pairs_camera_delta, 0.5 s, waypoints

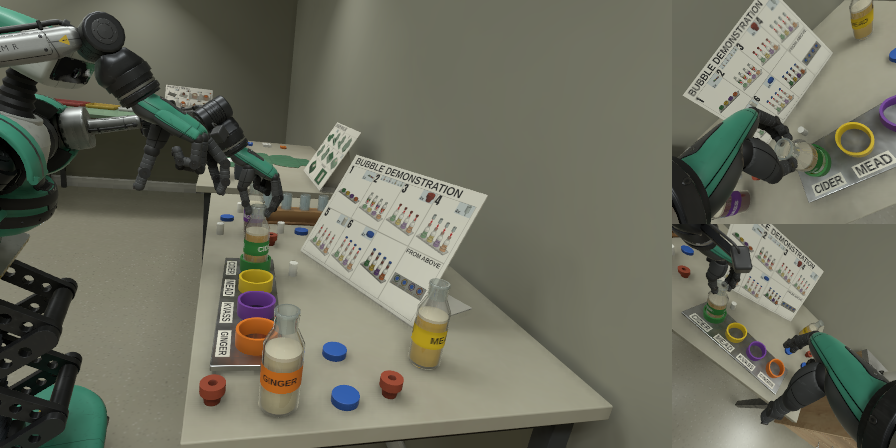R -241 -62 672, -12 95 30, 92 0 38, 96, tips 15 -12 123, 24 105 124, 6 106 125, -10 40 67, -22 39 60. L -171 -32 954, -12 94 31, -97 -5 -23, 25, tips 16 -26 124, 25 -66 125, 7 -66 126, -10 -43 56, -22 -41 51. Base. Camera 1231, 12 -95 -30

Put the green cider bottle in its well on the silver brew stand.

R: position x=+0 y=+0 z=+0 thumb thumb_x=+0 thumb_y=+0 thumb_z=+0 index index_x=-1 index_y=+0 index_z=+0 middle middle_x=+0 middle_y=+0 middle_z=+0 ring ring_x=+0 ring_y=+0 ring_z=+0 little little_x=+0 little_y=+0 little_z=+0 | L: position x=-1 y=-2 z=-1 grip=+3 thumb thumb_x=+0 thumb_y=+2 thumb_z=+0 index index_x=+0 index_y=-2 index_z=+0 middle middle_x=+0 middle_y=-2 middle_z=+0 ring ring_x=+0 ring_y=+0 ring_z=+0 little little_x=+0 little_y=+0 little_z=+0
